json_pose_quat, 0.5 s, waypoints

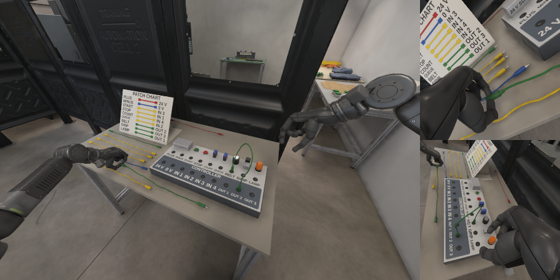R 451 -252 1102, -18 29 -94, 85 52 0, 17, tips 15 24 125, 15 69 126, 7 44 74, -10 40 66, -22 39 59. L 589 441 854, 13 0 -99, -92 38 -12, 0, tips 18 -35 106, 19 -56 108, 6 -45 63, -10 -42 56, -22 -41 51. Base. Head 0 34. Camera 108 0 1382, 79 0 -61, 0 -100 0
{"right": {"position": [0.451, -0.252, 1.102], "rotation": [0.150, -0.481, -0.860, -0.082], "gripper": 0.017, "thumb": [0.015, 0.024, 0.125], "index": [0.015, 0.069, 0.126], "middle": [0.007, 0.044, 0.074], "ring": [-0.010, 0.040, 0.066], "little": [-0.022, 0.039, 0.059]}, "left": {"position": [0.589, 0.441, 0.854], "rotation": [0.053, -0.554, 0.830, -0.035], "gripper": 0.000, "thumb": [0.018, -0.035, 0.106], "index": [0.019, -0.056, 0.108], "middle": [0.006, -0.045, 0.063], "ring": [-0.010, -0.042, 0.056], "little": [-0.022, -0.041, 0.051]}, "base": [0.000, 0.000, 0.000], "head": [-0.001, 0.601]}

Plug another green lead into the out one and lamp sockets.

{"right": {"position": [0.451, -0.251, 1.102], "index": [0.015, 0.070, 0.126], "ring": [-0.010, 0.041, 0.065], "little": [-0.021, 0.039, 0.059]}, "left": {"position": [0.588, 0.461, 1.020], "rotation": [0.299, -0.559, 0.742, -0.220], "thumb": [0.020, -0.049, 0.098], "index": [0.022, -0.041, 0.099], "middle": [0.006, -0.045, 0.064], "ring": [-0.010, -0.043, 0.056], "little": [-0.021, -0.041, 0.051]}, "head": [-0.003, 0.601]}
